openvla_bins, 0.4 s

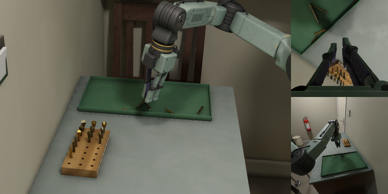R 11 -9 1431, -23 85 47, 68 48 -55, 13. Base. Camera 790, 4 -87 -49

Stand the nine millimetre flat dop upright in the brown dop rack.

142 121 142 119 184 136 28 128 128 128
